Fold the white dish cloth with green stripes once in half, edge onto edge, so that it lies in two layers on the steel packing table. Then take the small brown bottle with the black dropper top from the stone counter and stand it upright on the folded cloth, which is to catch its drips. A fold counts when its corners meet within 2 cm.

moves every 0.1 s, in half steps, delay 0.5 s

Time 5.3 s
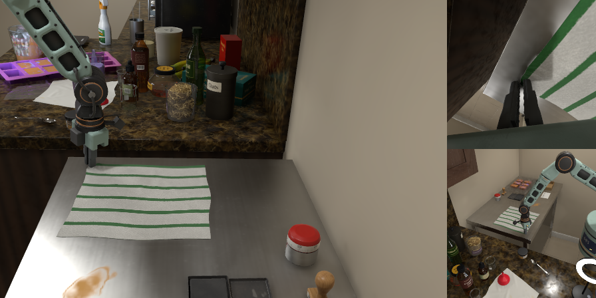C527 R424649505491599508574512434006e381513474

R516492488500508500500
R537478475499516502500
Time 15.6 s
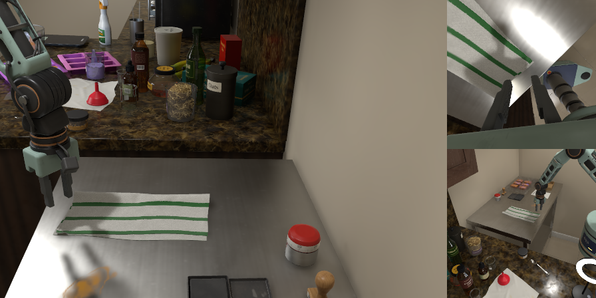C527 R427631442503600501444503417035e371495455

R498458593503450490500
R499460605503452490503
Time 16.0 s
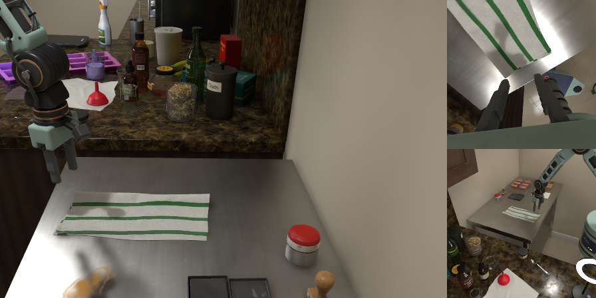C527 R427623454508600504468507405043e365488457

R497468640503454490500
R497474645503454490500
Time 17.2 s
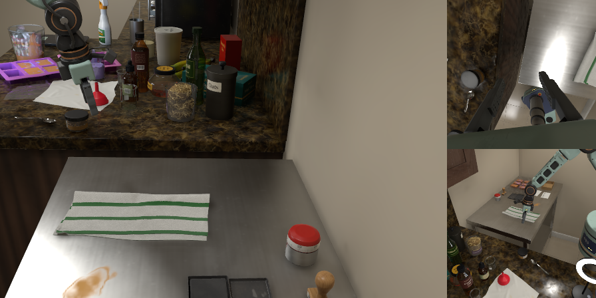C527 R427609514515597518547509412059e358484472

R493488647503456490500
R493488647503454490503
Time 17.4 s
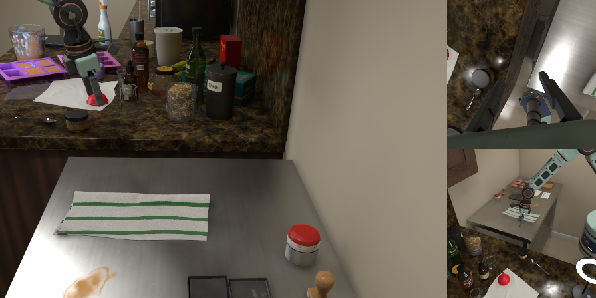C527 R427608526515597520558508419060e359486476

R494488646503454490500
R495488644503454490500
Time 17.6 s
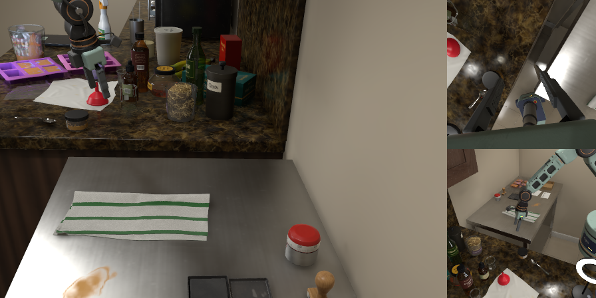C527 R426607538514596523568507427065e360489480

R494490630502460492500
R495490612502466492500
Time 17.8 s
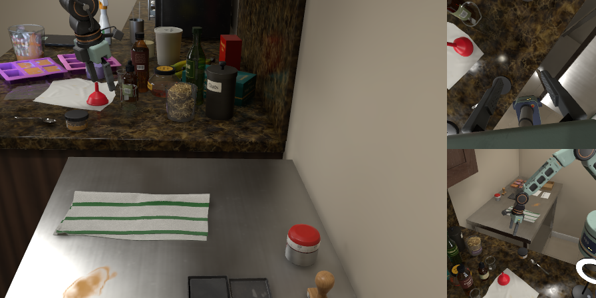C527 R426606553513596526579506439068e362494487

R496494573503478495500
hold
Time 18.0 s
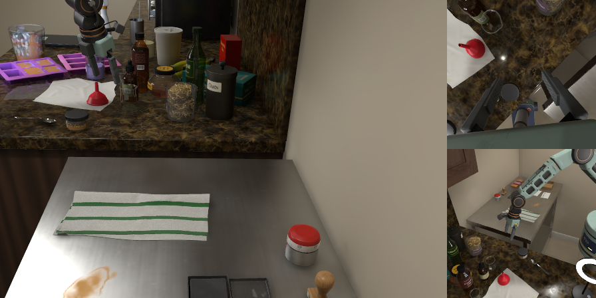C527 R426605562513595528585505447070e363496489

hold
hold
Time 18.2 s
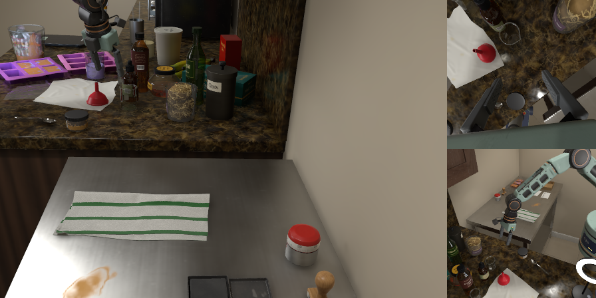C527 R425605574511595530591503458070e364500494

hold
R508512527504500500500
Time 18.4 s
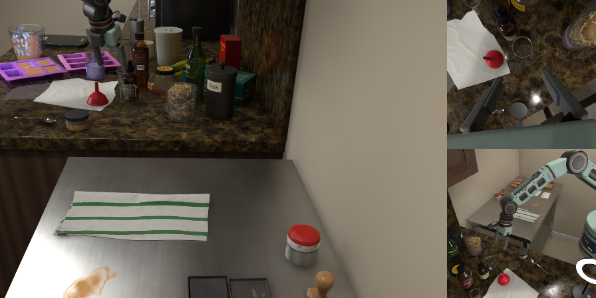C527 R425604584510594532595501468070e366505499

R514528556508500498500
R521548590514500496500
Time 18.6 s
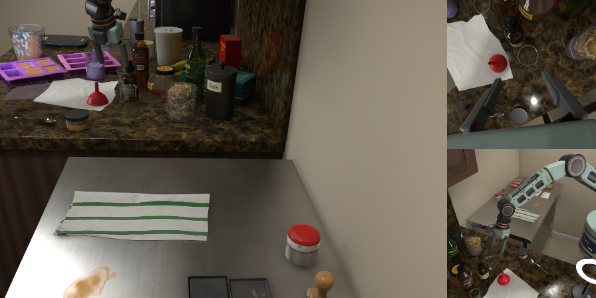C527 R425604588509594533596500473070e366508501

R525560608516500495500
R524568605517500494500
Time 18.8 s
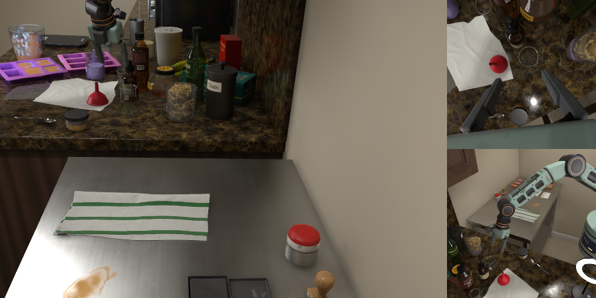C527 R425604589509594533596500473070e366508501

R523574595516500495500
R520576575512500495500
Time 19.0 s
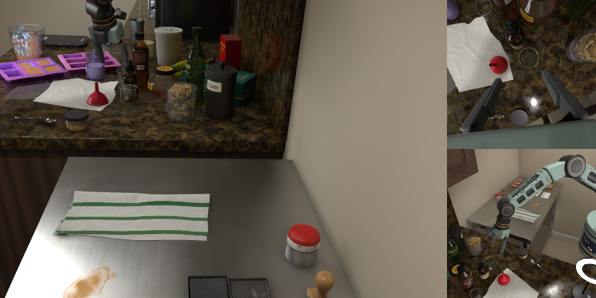C527 R426605592509593535596500473070e367511503

R516572557508500498500
R512564544505500498500
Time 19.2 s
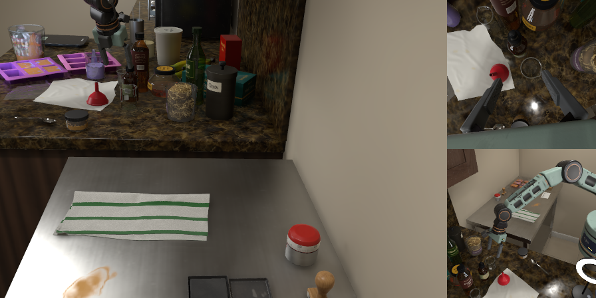C527 R427608598510592537596500473070e368514505

R509556533
R504538521
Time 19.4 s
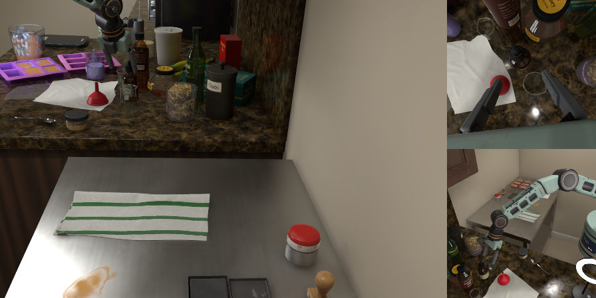C527 R429614606511590541596500473070e369523510

hold
R501504503
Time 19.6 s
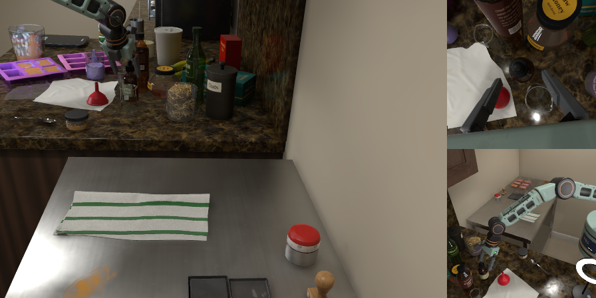C527 R431620613512589544596500473070e370532514

R501498498501500498460
R501500498501500498460
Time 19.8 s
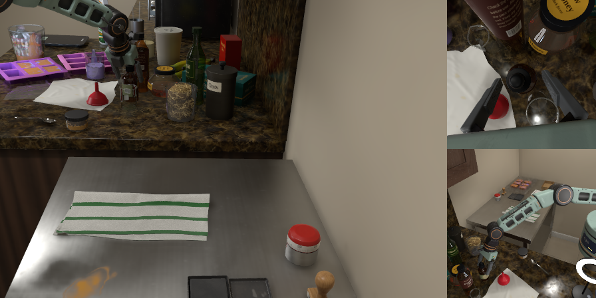C527 R432625616512588545596500473070e370539517

R500500500500500500460
R500498500
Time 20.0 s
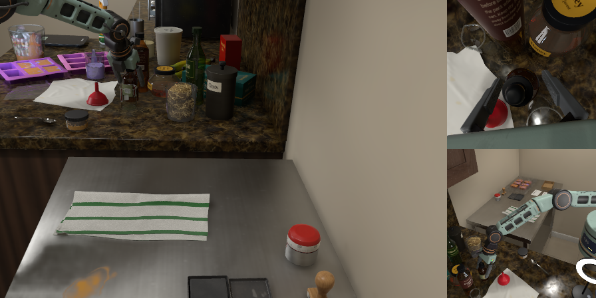C527 R432629618512588546596500474070e370546520

R500498500500500500460
R500498500500500500460
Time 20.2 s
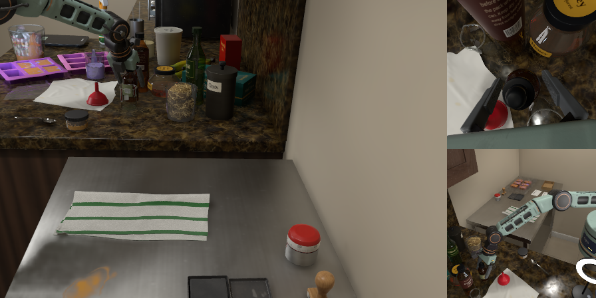C527 R432629618512588546596500473070e370546520

R500498500500500500490
R500498500500500500490
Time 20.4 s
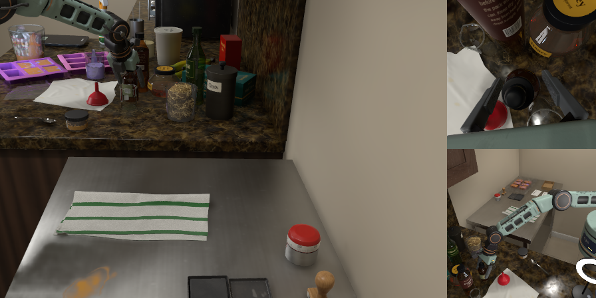C527 R432629618513588546596500473068e370546519

R498498499500500500490
R498498499
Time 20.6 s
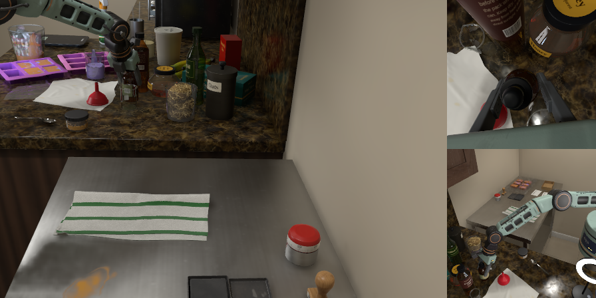C527 R432629618513588546596500473051e370546519

hold
hold
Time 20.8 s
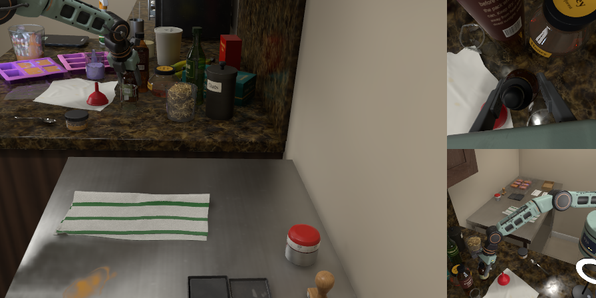C527 R432629618513588546596500474051e370546520

hold
hold
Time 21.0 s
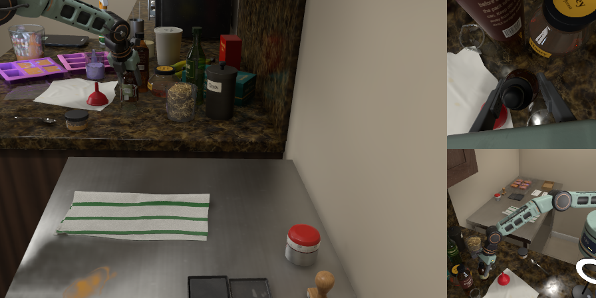C527 R432629618513588546596500474051e370546520

hold
hold
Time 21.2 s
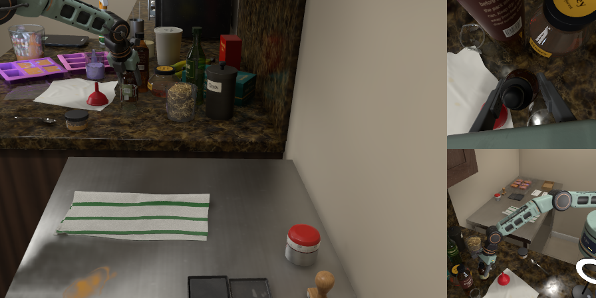C527 R432629618513588546596500474051e370546520

hold
R501496498
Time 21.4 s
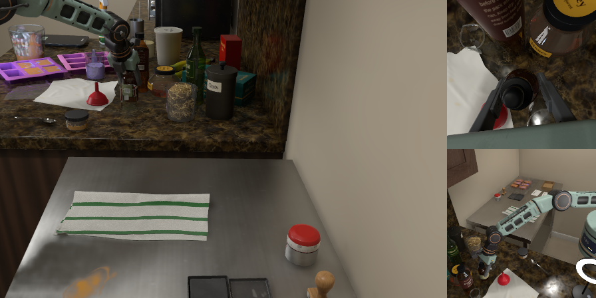C527 R432629618512588546596500474051e370546520

hold
hold
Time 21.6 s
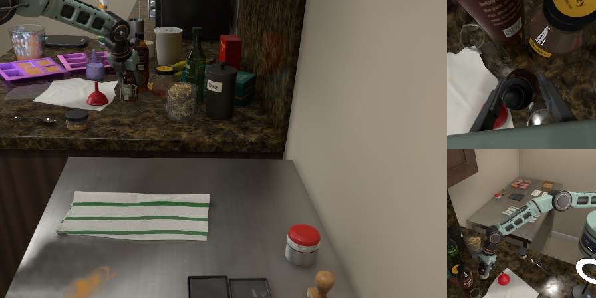C527 R432629618512588546596500474051e370546520

R498462499
R498428499
R498388499
R500368496
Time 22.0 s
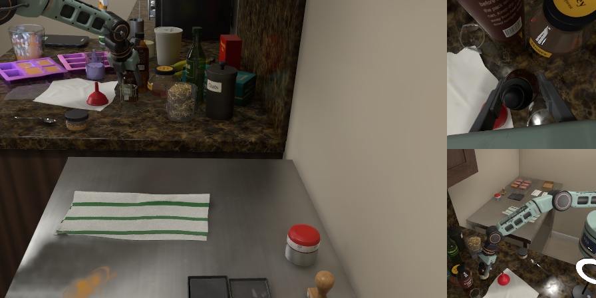C527 R432629618512588546596500474051e370546520

R503364479500502500500
R507374454500506500500
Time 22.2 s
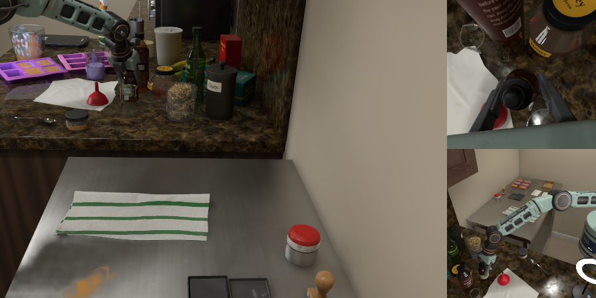C527 R432629618512588546596500474051e370546519

R516408415500512500500
R523448385500516500500
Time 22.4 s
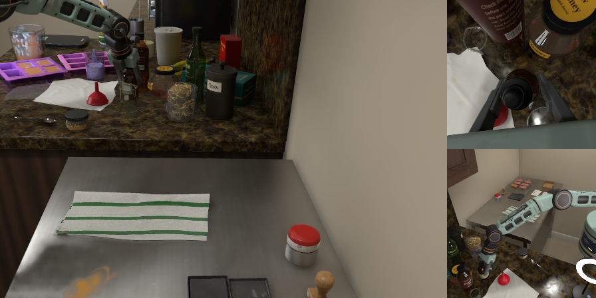C527 R432623618513588546596500473051e369541519

R529480363500520500500
R530496356500520500500
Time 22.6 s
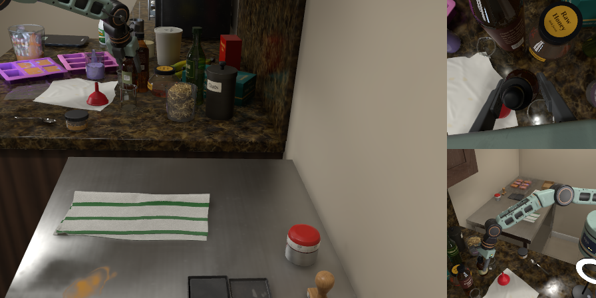C527 R432615618513588546596500473051e369538518

R529500354500520500500
R527504353500520500500
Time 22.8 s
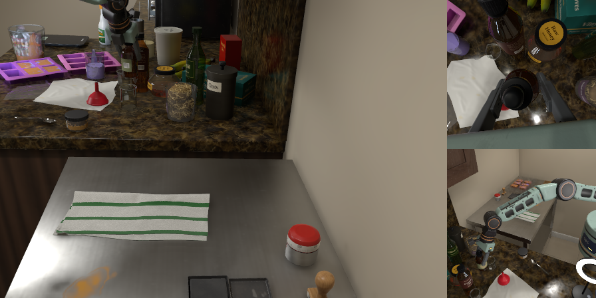C527 R433605616513588546596500472051e368530515

R527504353500520500500
R527504353500520500500
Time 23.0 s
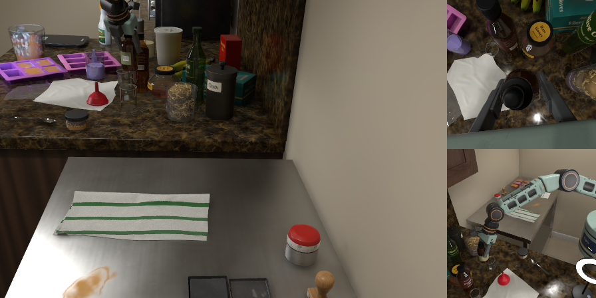C527 R434599607515588545595500469051e368520509

R529502354499520502500
R529504354499520502500
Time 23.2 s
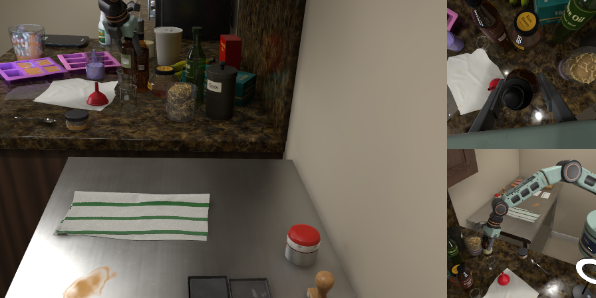C527 R437598596518588545593500463051e369512502

R529504354499522502500
R527504353500520500500
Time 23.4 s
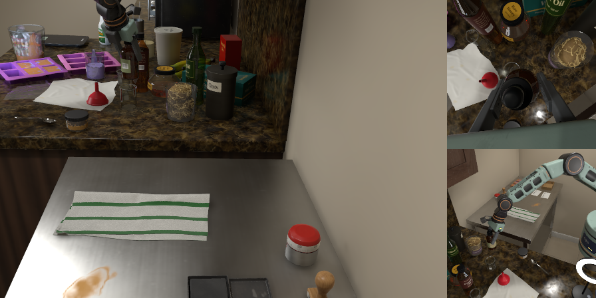C527 R439599584520588544591500458051e369506495

R527504353500520500500
R529502354500520500500
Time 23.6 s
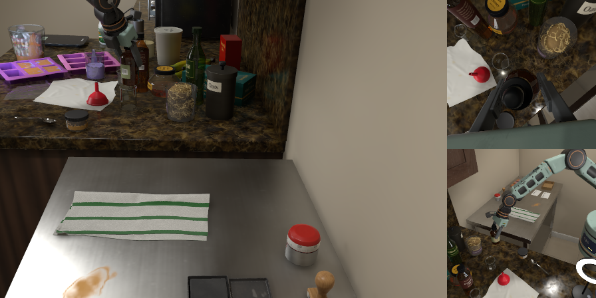C527 R441599572523587543588500453051e369502488

R529504354500520500500
R529502354498520499500
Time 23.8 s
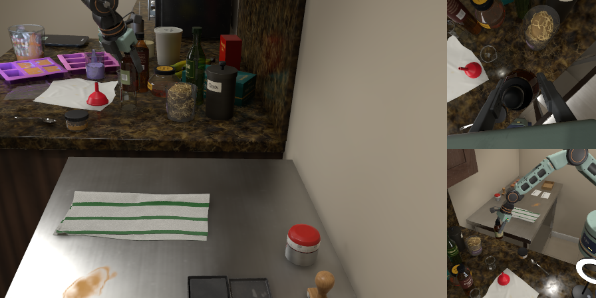C527 R444600561525588541585500448051e369498481

R527504353500520500500
R527502353500520500500
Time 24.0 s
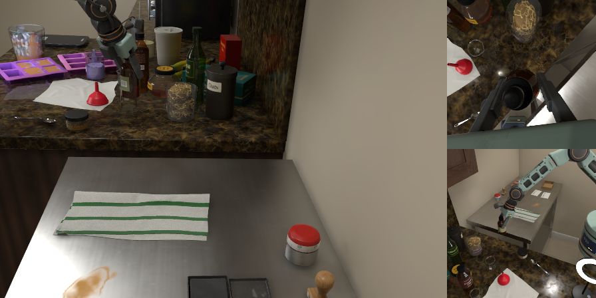C527 R446600549527588539582500443051e368495475

R529502354500522500500
R529502354500522500500
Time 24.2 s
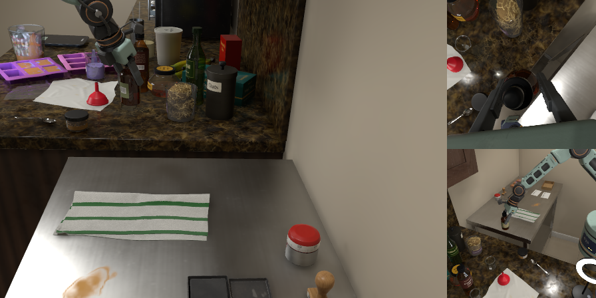C527 R448601537529588538579500438051e368493469

R527504353500522500500
R527504353500520500500
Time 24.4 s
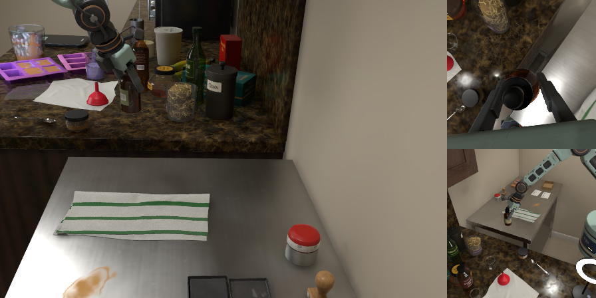C527 R451601525532588536575500434051e368492463

R528504351500520500500
R527506353498520499500
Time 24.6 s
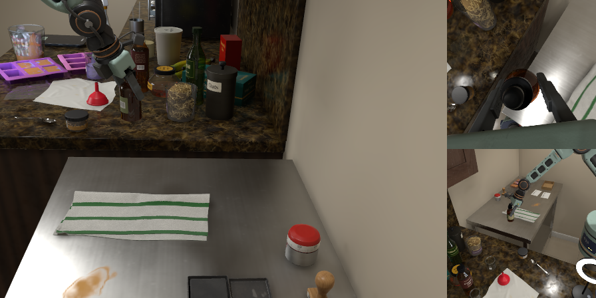C527 R453601513534588534571500430051e367491456

R528518355498522499500
R527532362500522500500
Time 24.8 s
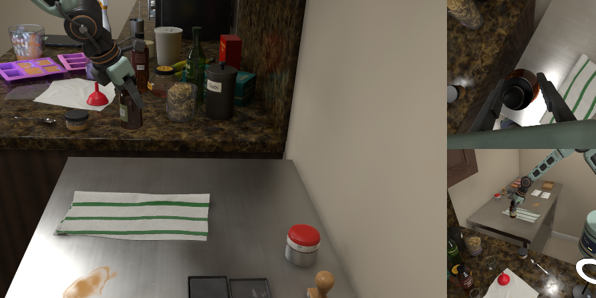C527 R455602502536588532567500426051e367490451

R523554377500522500500
R520574399500518500500
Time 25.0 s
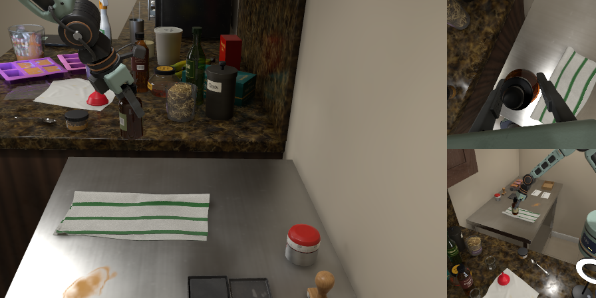C527 R458602490538588530563500422051e366490445

R512594429500514500500
R507602454500510500500
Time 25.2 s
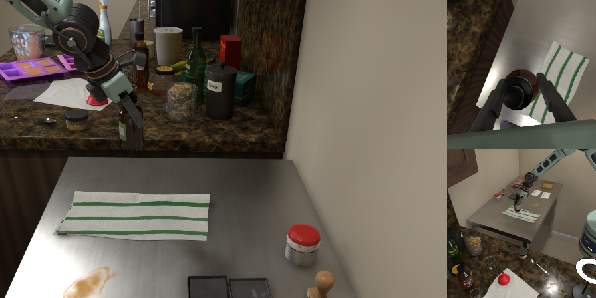C527 R460603478539588528558500419051e366490439

R503592474
R501576487498504499500
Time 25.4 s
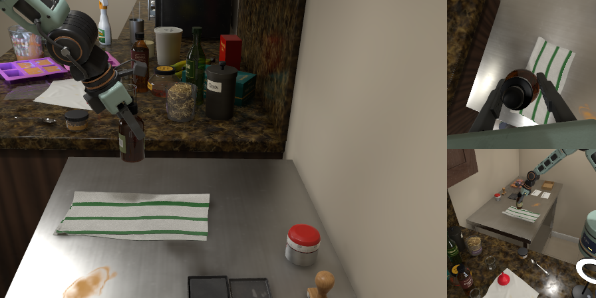C527 R462605466541588525553500415051e366492435

R500556496
R498542499
